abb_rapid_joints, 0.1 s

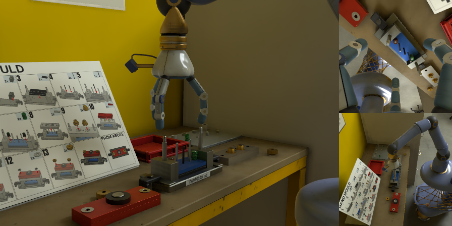R joints -2 23 39 94 -16 69 114, 446 243 148, 0 0 -100, 36 -93 0, 110, tips 0 -63 146, 55 31 147, -55 32 146. Torso joints 445. Base. Camera -137 834 295, 70 -70 -16, -71 -71 1
MoveAbsJ [-2.1,22.8,39.3,94.1,-15.6,68.6,114.1], vmax, fine, tool0;
g_MoveTo 110.4;
Set_thumb [0.0,-63.3,146.5];
Set_index [54.9,31.2,146.6];
Set_middle [-54.7,31.7,146.4];
Set_torso [445.0];
Set_base [0.0,0.0,0.0];

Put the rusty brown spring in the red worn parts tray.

MoveAbsJ [-3.7,25.0,38.0,97.3,-17.1,63.1,117.5], vmax, fine, tool0;
g_MoveTo 109.9;
Set_thumb [0.0,-63.2,146.5];
Set_index [54.5,31.0,146.6];
Set_middle [-54.4,31.5,146.5];
Set_base [0.0,0.1,0.0];
